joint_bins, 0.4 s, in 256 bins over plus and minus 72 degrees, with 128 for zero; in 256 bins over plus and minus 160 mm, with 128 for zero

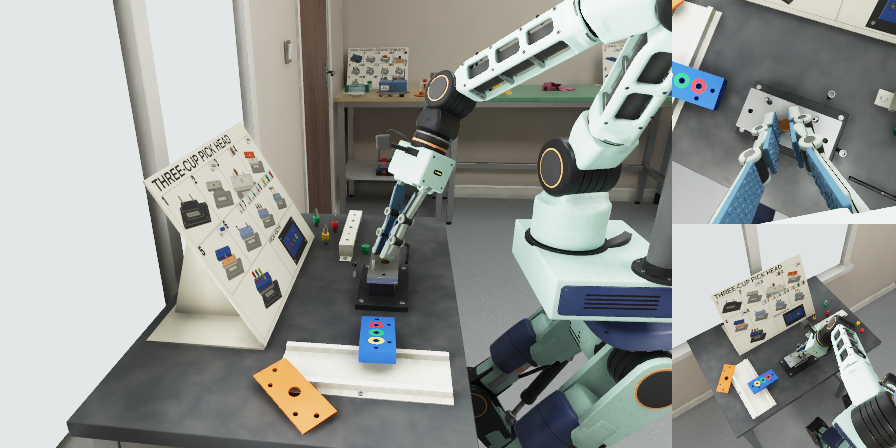R joints 76 -39 68 145 73 54 93, 376 107 937, 38 23 -90, 53 -85 0, 13. Torso joints 279. Camera 389 923 1314, 9 -92 -38, -100 -8 -2

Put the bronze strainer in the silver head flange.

129 129 131 129 130 126 126 0 128
